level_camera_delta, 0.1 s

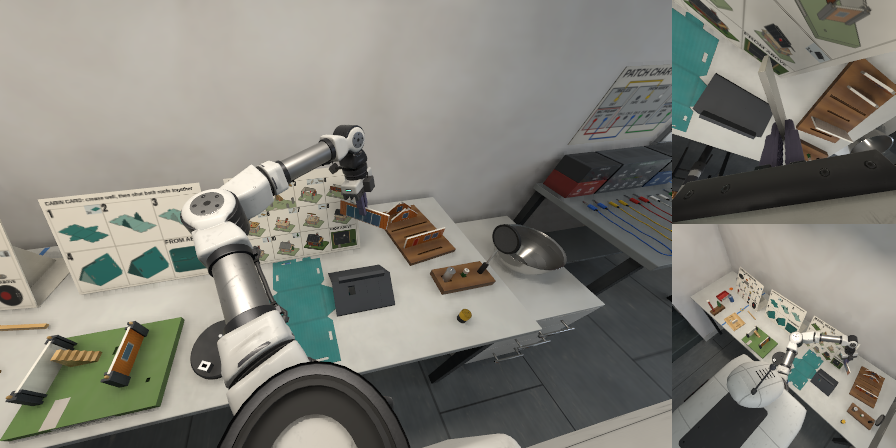R 86 458 530, 24 96 -12, 47 -1 88, 5. Base. Camera 652, 0 70 71, 100 0 0

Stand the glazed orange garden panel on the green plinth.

R451500475499521500495 B500500500
